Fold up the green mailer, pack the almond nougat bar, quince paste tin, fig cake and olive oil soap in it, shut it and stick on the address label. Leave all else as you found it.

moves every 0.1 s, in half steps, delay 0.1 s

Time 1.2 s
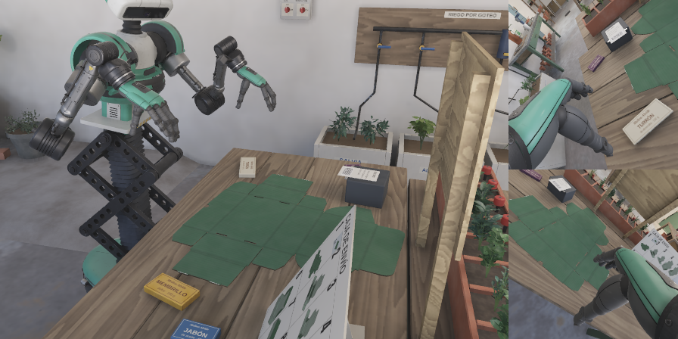C524 R437592513500600500597500474096t515488623i521606624m504606625r487607622l472604602e361605539 L503605617500600500404500527096t515512623i521394624m504394625r487393622l472396602e459616681

hold
B501497499
B505490496
B510479492
B514468488
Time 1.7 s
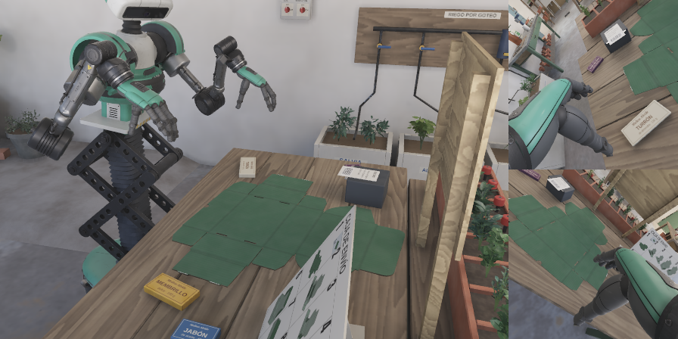C524 R437591511500600499596499473096t515488623i521606624m504606625r487607622l472604602e361605537 L503604614500600500404500527096t515512623i521394624m504394625r487393622l472396602e460616679

B518458485
B522451482
B525445479
B526440477
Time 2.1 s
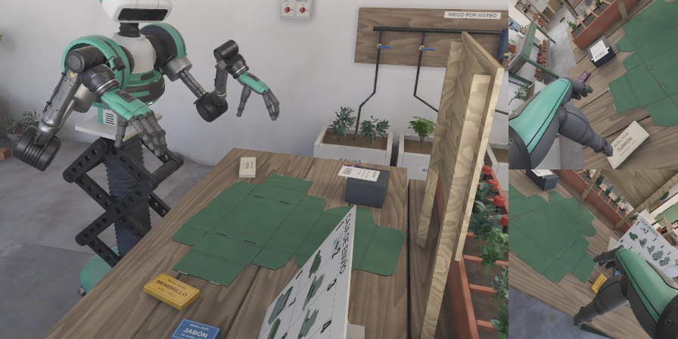C524 R433592488500600499595500469096t515488623i521606624m504606625r487607622l472604602e359605520 L504605588500600500405500532096t515512623i521394624m504394625r487393622l472396602e463616658

B527437476
B528437476
B527438477
B525442479
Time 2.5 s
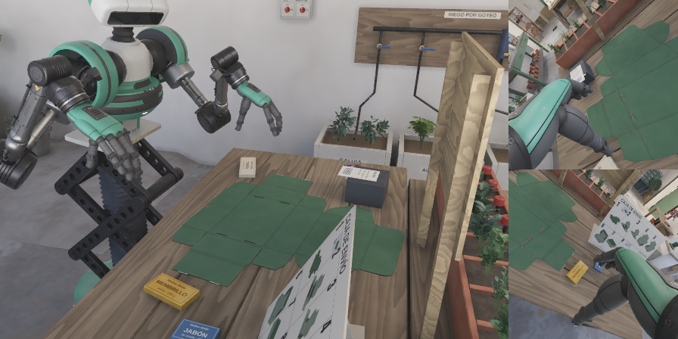C524 R425592456500600500593500462096t515488623i521606624m504606625r487607622l472604602e354605495 L503605552500600500408500538096t515512623i521394624m504394625r487393622l472396602e467616625

B523447481
B520455483
B516463486
R500496506 B512474490
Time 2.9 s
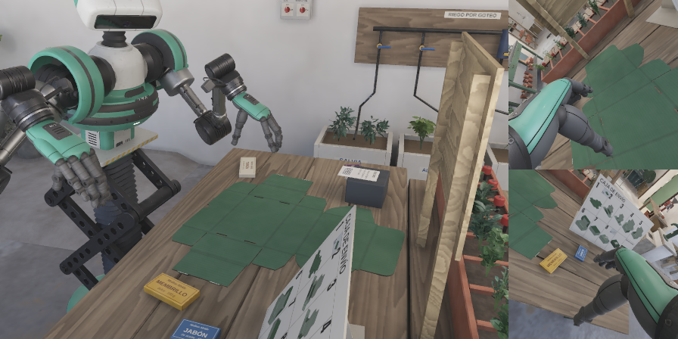C524 R418592432500600500590500457096t515488623i521606624m504606625r487607622l472604602e348605473 L500605523500600501410499543096t515512623i521394624m504394625r487393622l472396602e468616596

B508484494
hold
hold
hold
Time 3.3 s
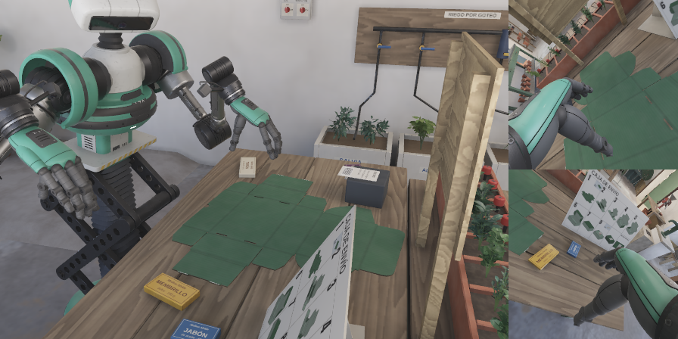C524 R415592425500600500590500456096t515488623i521606624m504606625r487607622l472604602e345605465 L500605515500600501410499544096t515512623i521394624m504394625r487393622l472396602e469616586

hold
hold
hold
hold
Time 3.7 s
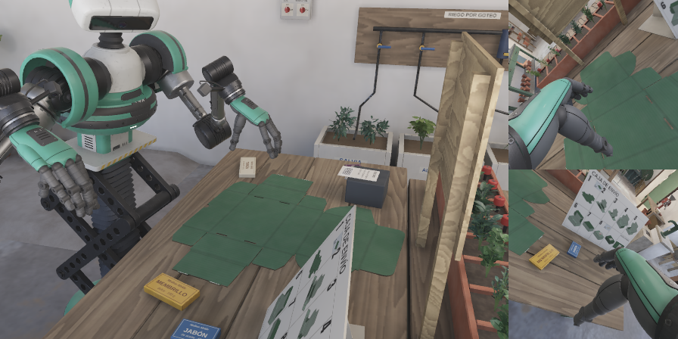C524 R415592425500600500590500456096t515488623i521606624m504606625r487607622l472604602e346605465 L500605515500600500410500544096t515512623i521394624m504394625r487393622l472396602e469616586

L500498503
hold
hold
hold
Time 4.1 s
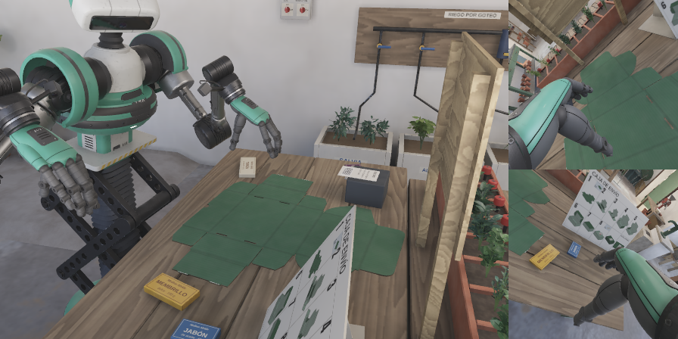C524 R415592426500600500590500456096t515488623i521606624m504606625r487607622l472604602e346605465 L500605516500600500410500544096t515512623i521394624m504394625r487393622l472396602e469616586

Ri499500500m500496500
Ri497500500m500476497r500484501l500495502
Ri496500500m501450480r500456492l502471507
Ri495500500m502446456r502439465l506443491
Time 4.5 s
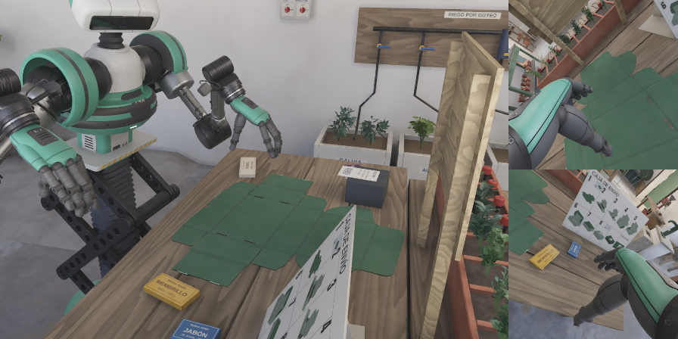C524 R415592426500600500590500456096t515488623i520606624m504597625r487602622l472603603e346605465 L500605516500600500410500544096t515512623i521394624m504394625r487393622l472396602e469616586

Rm502468457r503454448l507443463
Rm501489475l504469455
Rr501497482l500493469
Rm500499495l500500490
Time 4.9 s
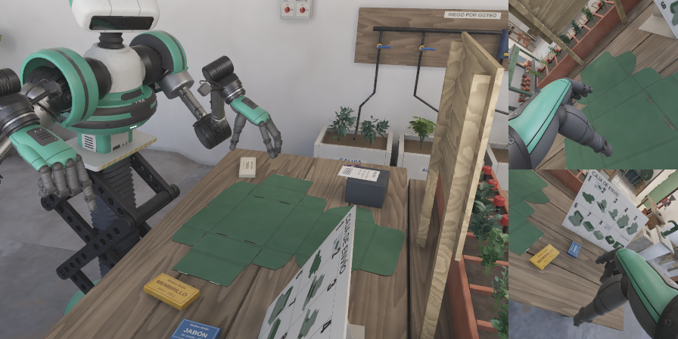C524 R415592426500600500590500456072t515488623i515605624m506544578r490539571l478538567e346605465 L500605516500600500410500544096t515512623i521394624m504394625r487393622l472396602e469616586

Rr500501496l501501495
Rr500501496
Rr500500498l500500499
Rr500500499l500500499
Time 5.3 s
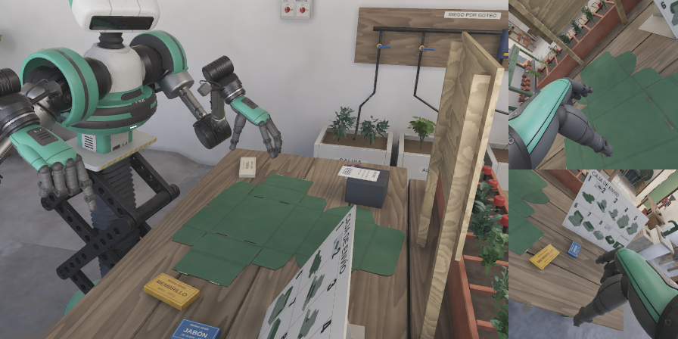C524 R415592426500600500590500456072t515488623i515605624m506544574r490540567l479539560e346605465 L500605516500600500410500544096t515512623i521394624m504394625r487393622l472396602e469616586

Rl501500500
Rl501500500
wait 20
R504506507t500503501i500492502 L503512506500514500500e511506526
R507510516t500508502i500486502e489500508 L507526513500528500500e522510551
R511514523t500511501i500484497 L511536517500534500500e526510564
R511514523t500512500i500489493e483498511 L510536516500536500500e524508566
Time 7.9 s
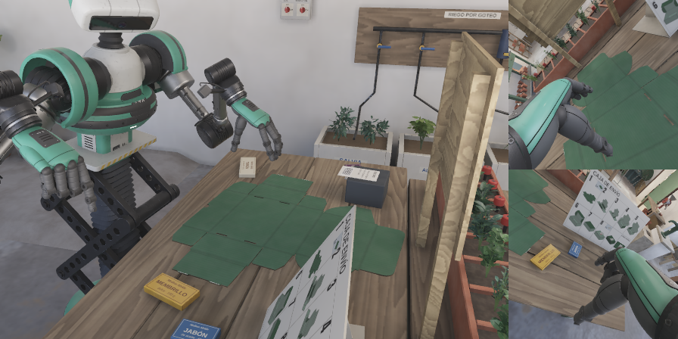C524 R416593427500600500590500456064t515491624i515597626m506544574r490540566l479539560e345605466 L500607517500600501415500553096t515512623i521394624m504394625r487393622l472396602e471616591

R510516521t500509498i500490486 L510536516499536501500e523504567
R508514520t500509493i501490486 L510532516499536501500e520500564
R508514520t500511485i500496492 L510532516499534501500
R510514521t501510485i501497496 L510534516500534500500
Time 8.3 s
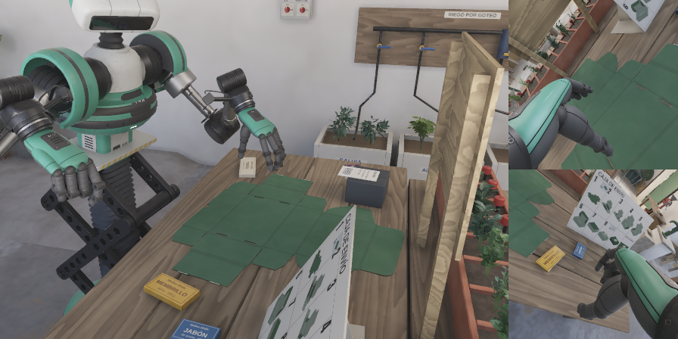C524 R418596431500600499590500456041t516506622i515579612m506544574r490540566l479539560e342606468 L502615520500600501431500573096t515512623i521394624m504394625r487393622l472396602e476617605

R511516520t500507494 L510536516500534500500
R510516519t500507502i502490496m500500498r500500498l500500498 L511536514499536501500
R510514519t500502497i500499500m500500501r499500500l499500500 L511538514499536501500
R510514519t499503497i500496499m500500499r500500499l500500499 L510536516500534500500
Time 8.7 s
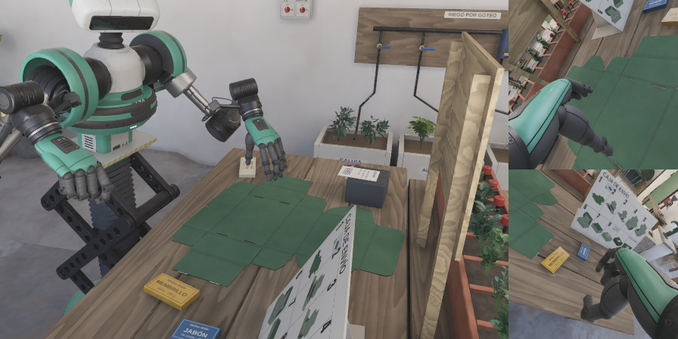C524 R420600436500600499590500456027t516517611i517574607m506544573r490540566l479539559e342608470 L504622523500600501452499588096t515512623i521394624m504394625r487393622l472396602e475619613

R510514519t499496497i499504501m500500501r500500501l500500501 L510536516500534500500
R510514519t500499498 L510534516500534500500
R510514519 L510534516499534501500
R510514521 L508534514499534501500
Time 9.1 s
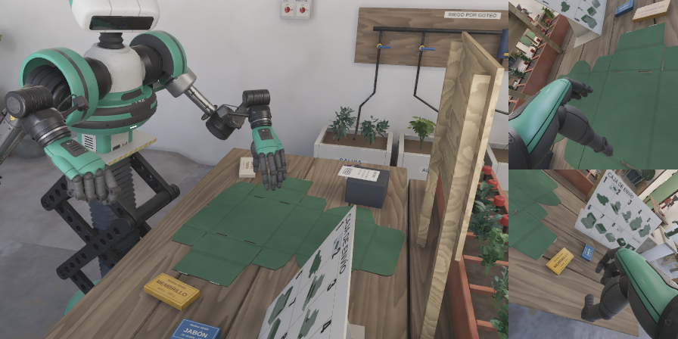C524 R422603439500600499590500456027t515517608i516575607m506544574r490540566l479539559e341609472 L506630526500600501476499597096t515512623i521394624m504394625r487393622l472396602e475619619

R510514521 L508536514500534500500
R510514521 L510536516500534500500
R511514520 L510534516500536500500
R511514520 L510532516500536500500
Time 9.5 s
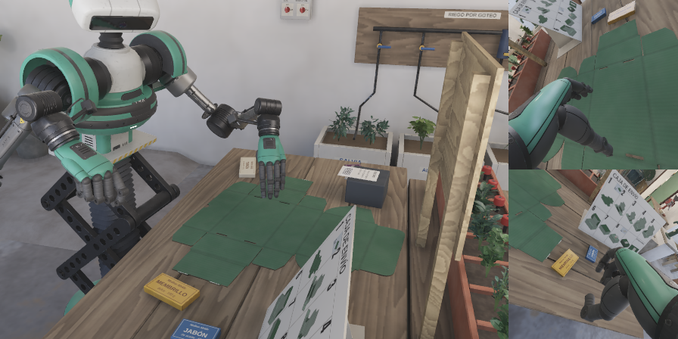C524 R424606444500600500590500456027t516518606i516576607m506544574r490540566l479539560e341611474 L508637529500600501500499600096t515512623i521394624m504394625r487393622l472396602e476619622

R511514520 L510534516500534500500
R508512520 L508534514500532500500
R504508513 L506520509500520500500
L503506503500508500500
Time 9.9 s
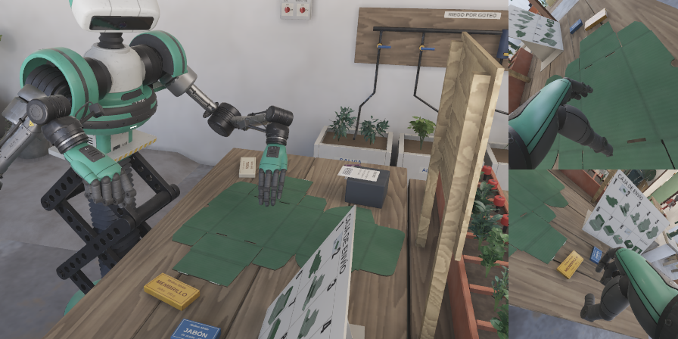C524 R427609448500600499590500456027t516518606i516576607m506544574r490540566l479539560e340612475 L510645532500600500525500597096t515512623i521394624m504394625r487393622l472396602e477618623

hold
hold
R514516531 L500502500
R520524544499498499500 L500504500
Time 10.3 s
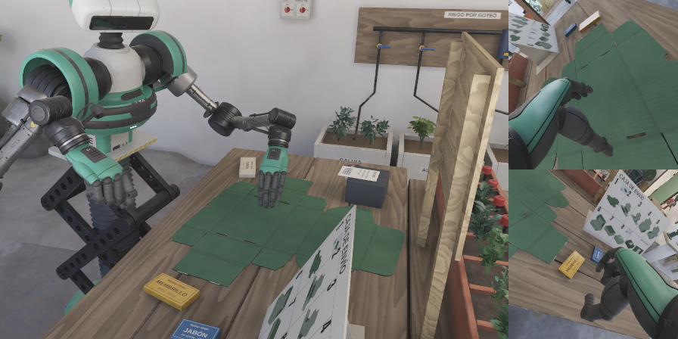C524 R427609448500600500590500456027t516518606i516576607m506544574r490540566l479539560e340612476 L511645533500600500529500596096t515512623i521394624m504394625r487393622l472396602e477617622

R515516530
hold
hold
hold
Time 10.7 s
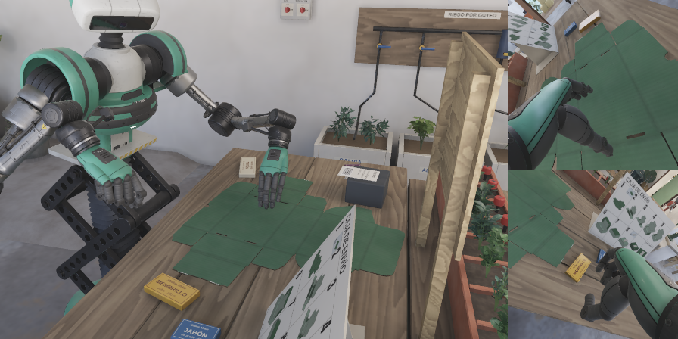C524 R430612454501600499590499457027t516518606i516576607m506544574r490540566l479539560e339613477 L511646533500600500529500596096t515512623i521394624m504394625r487393622l472396602e477618622

R524524510503498500500 L500502500
R550550524 L499506501
R563562528500496500500 L500508500
R563562525 L500508500
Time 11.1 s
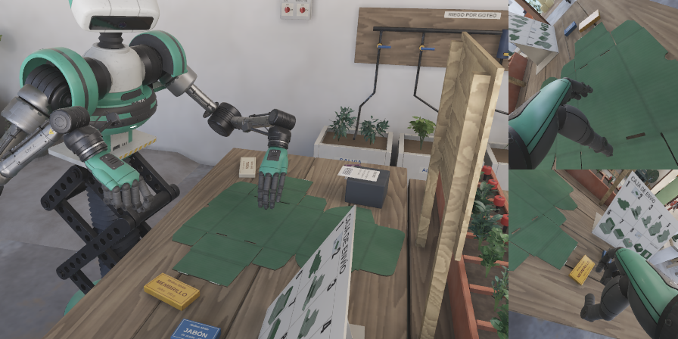C524 R435618456500600500591500458027t516518606i516576607m506544574r490540566l479539560e340612476 L510647533500600500529500596096t515512623i521394624m504394625r487393622l472396602e477618622

R562562527500496500500 L500506500
R559560529 L499506501
R550550546 L500506500
R540540564499500496500 L500508500
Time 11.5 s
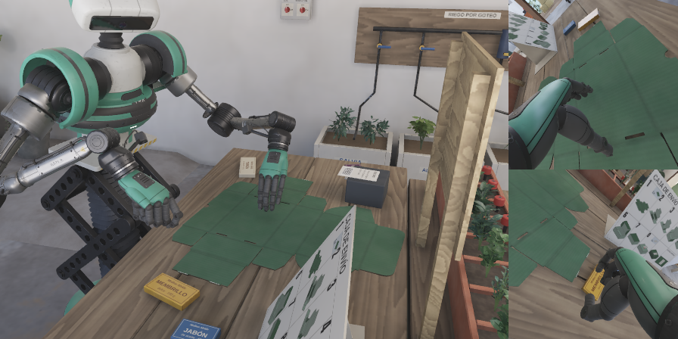C524 R447630462499600500592501460027t516518606i516576607m506544574r490540566l479539560e345611471 L510648533500600501529499596096t515512623i521394624m504394625r487393622l472396602e476618623

R530530577 L500506500
R527526583499500496500 L499506501
R527526583499502496500 L499504501
R528530581 L500506500
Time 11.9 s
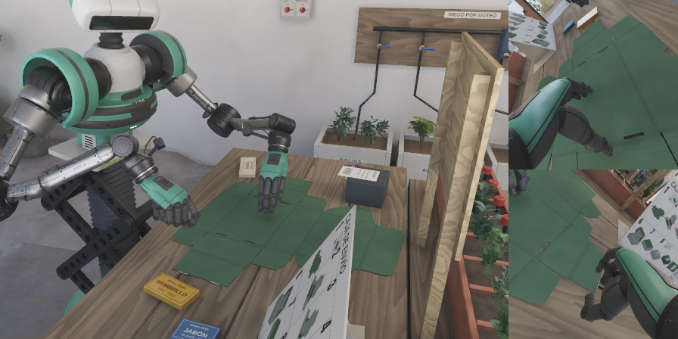C524 R454638477501600499592499460027t516518606i516576607m506544574r490540566l479539560e351616472 L511650533500600501529500596096t515512623i521394624m504394625r487393622l472396602e476618623

R528530581 L500506500
R528532581500500497500 L500506500
R520530584499502496500 L500506500
R508530586499504496500 L499506499
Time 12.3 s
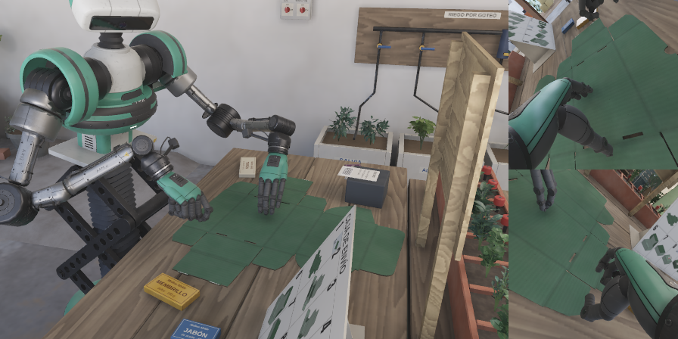C524 R461644493503600499591497459027t516518606i516576607m506544574r490540566l479539560e360624478 L511651533500600501529500596096t515512623i521394624m504394625r487393622l472396602e476619623

R501532588499504496500 L499506499
R498534588499502496500 L500506500
R500534586499502496500 L500508500
R501532582499502496500 L500506500
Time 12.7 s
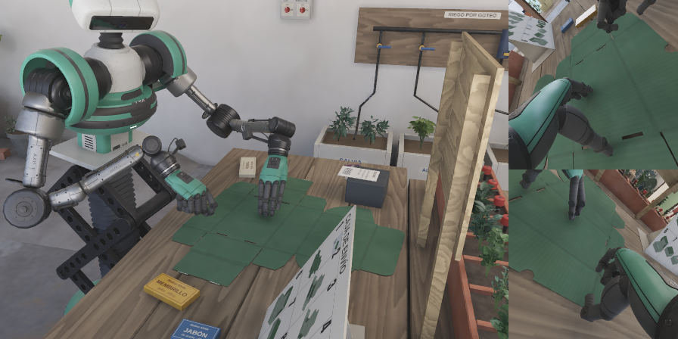C524 R462651511506600497590494457027t516518606i516576607m506544574r490540566l479539560e363631488 L511652532500600501529500596096t515512623i521394624m504394625r487393622l472396602e475619622

R500520552 L500504500
R500508520
hold
hold
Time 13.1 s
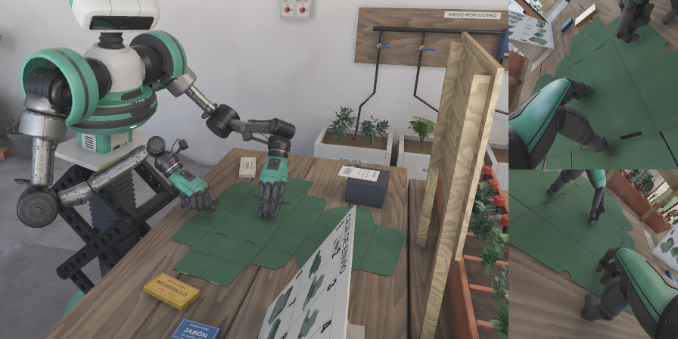C524 R462655523508600496589491456027t516518606i516576607m506544574r490540566l479539560e364634495 L511653532500600500529500596096t515512623i521394624m504393625r487393622l472396602e475619623

hold
hold
R503502497499500499500
R506504497
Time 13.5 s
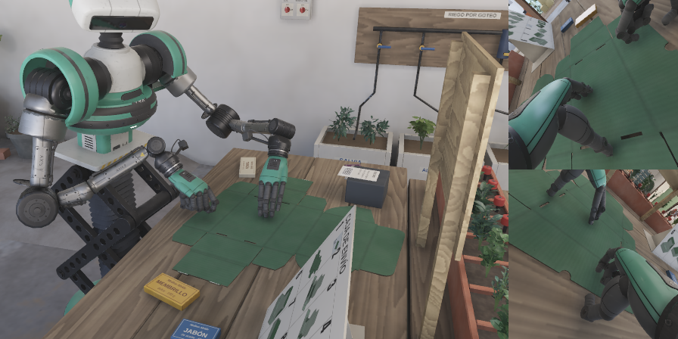C524 R462655523508600496589492456027t516518606i516576607m506544574r490540566l479539560e364634495 L511653532500600500529500596096t515512623i521394624m504394625r487393622l472396602e475619623

R506506497 L500502500
R506508497500502500500e507500496 L500504500
R506508497
R504506499 L500506500
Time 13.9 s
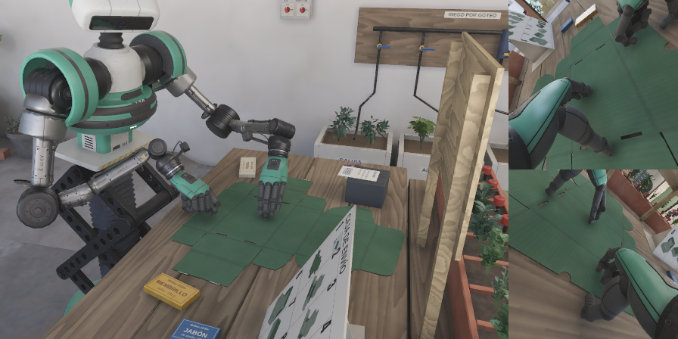C524 R463657522508600496589491455027t516518606i516576607m506544574r490540566l479539560e365634495 L511653532500600500529500596096t515512623i521394624m504394625r487393622l472396602e475619623

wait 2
R501500499
hold
Lm499499501
R500500500
R501500499
R504500499
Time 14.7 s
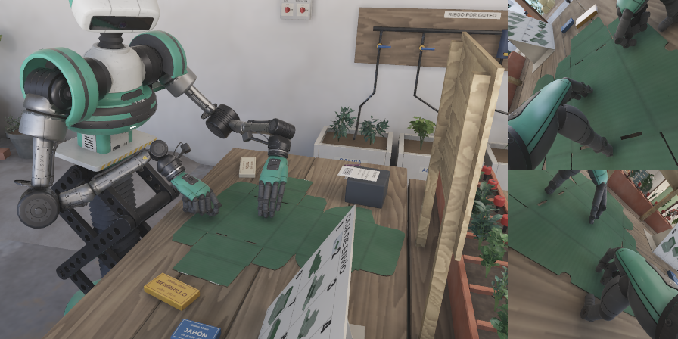C524 R464658522508600496589491455027t516518606i516576607m506544574r490540566l479539560e365634494 L511653532500600499529501596096t515512623i521394624m504394625r487393622l472396602e475620623

R507500496
R509500497
R509498497
R507498496
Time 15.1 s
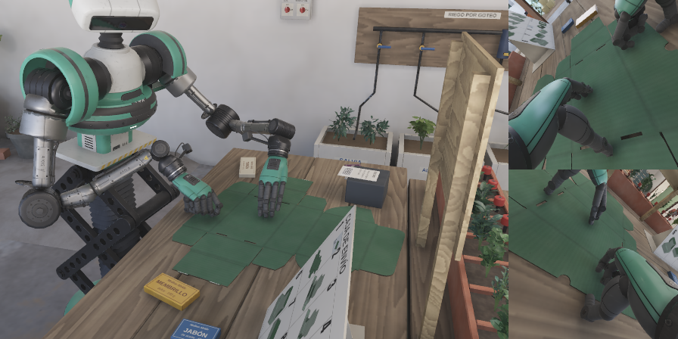C524 R465658522508600496589491455027t516517606i516576607m506544574r490540566l479539560e366634495 L511653532500600499529501596096t515512623i521394624m504394626r487393622l472396602e475620623

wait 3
Lm501501500
R501498499
R504494499 Lm501502500
R504490499
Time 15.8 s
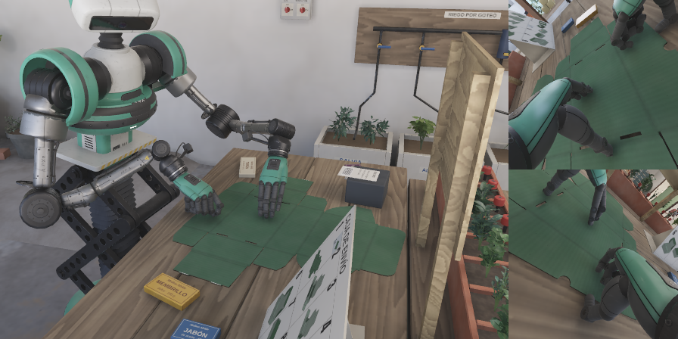C524 R466657521508600496589491455028t516517607i516576607m506544574r490540566l479539560e367634494 L511653532500600499529501596096t515512623i521394624m503392625r487393622l472396602e475620623

R504488499
R503490497 L499504501
R503488497 Lm501503501
R501488499
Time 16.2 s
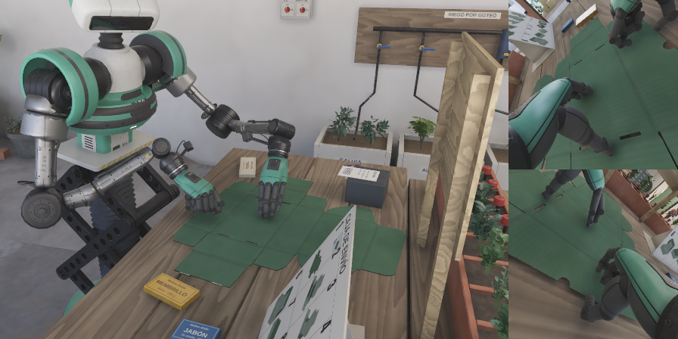C524 R466655521508600496589491455027t516517607i516576607m506544574r490540566l479539560e368634495 L511653532500600499528501596096t515512623i521394624m503392625r487393622l472396602e475620623

R503488500
R503492500 Lm502504502
hold
hold
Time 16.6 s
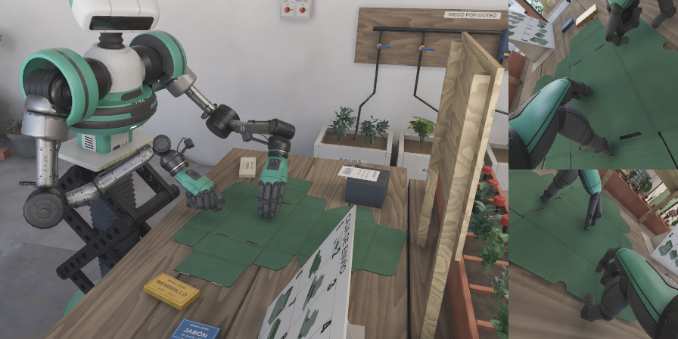C524 R467653521508600496589491455027t516518606i516576607m506544574r490540566l479539560e369634495 L511653532500600499528501596096t515512623i521394624m503392625r487393622l472396602e475620623

hold
R490502501499498501500
R484506504 Lm502504501
R484510504 L499506501
R491514503 Lm501505501
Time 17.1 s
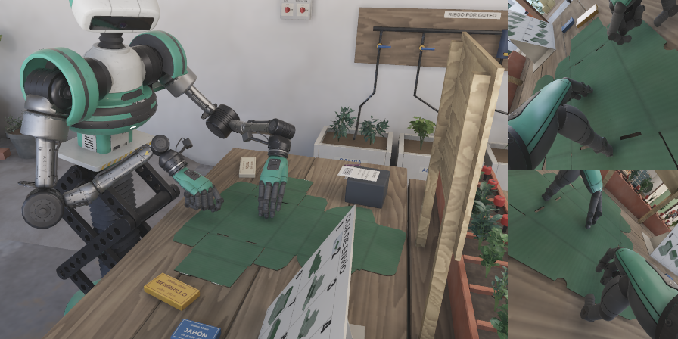C524 R466653521508600495589491456027t516518606i516576607m506544574r490540566l479539560e368634494 L511653532500600499528501596096t515512623i521394624m504393626r487393622l472396602e475620623

R499516501 L499508501
R501514499
R506510497 Lm501505500
R507506496
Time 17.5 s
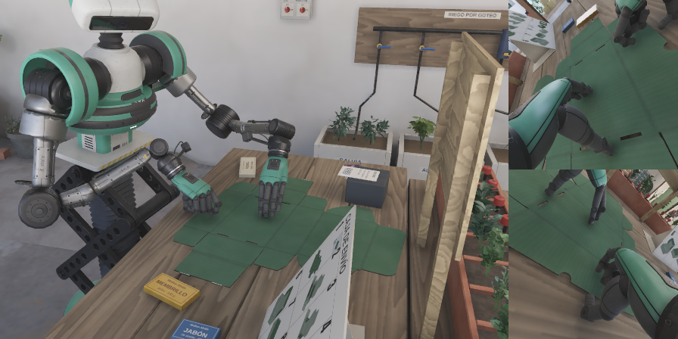C524 R464657521508600495589491456027t516518606i516576607m506544574r490540566l479539560e366634494 L511653532500600499528501596096t515512623i521394624m504393625r487393622l472396602e475620623

R509502497 L499508504
R507500496 L499508504
hold
Lm501505502
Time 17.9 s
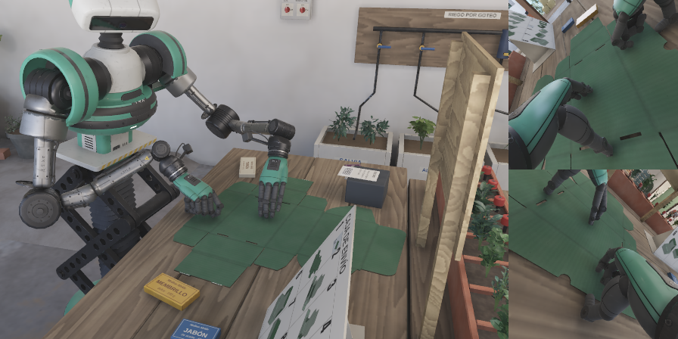C524 R466658521508600495589491456027t516518606i516576607m506544574r490540566l479539560e367634494 L511654532500600499528501596096t515512623i521394624m504393624r487393622l472396602e475620623

hold
Lm502506502
R503500500
R503498500497500497500
R503494500497500494500
R503492500496500490500
